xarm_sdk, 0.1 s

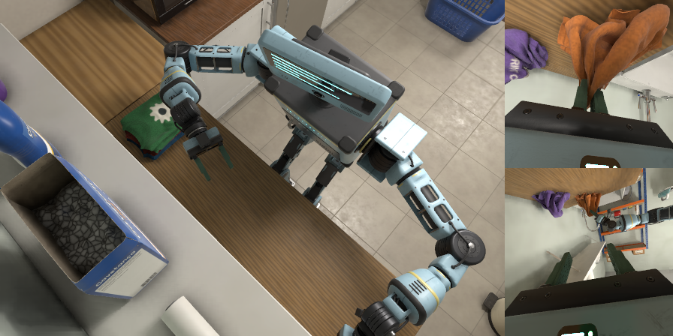R 474 -77 1192, 25 94 -21, -97 26 0, 66. L 608 545 1026, 67 15 -73, -23 97 0, 7. Base. Camera 696 253 2134, -29 -26 -92, -70 72 2
right.set_servo_cartesian([474.0, -76.7, 1191.5, 179.5, 77.8, -105.5])
right.set_gripper_position(509)
left.set_servo_cartesian([607.5, 545.3, 1026.0, -179.8, 43.2, -166.8])
left.set_gripper_position(57)
base.move(0.0, 0.0, 0.0)

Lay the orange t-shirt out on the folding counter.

right.set_servo_cartesian([474.0, -76.9, 1191.4, 179.7, 77.9, -105.3])
left.set_servo_cartesian([592.6, 537.1, 1076.7, -179.6, 44.8, -170.1])
left.set_gripper_position(48)
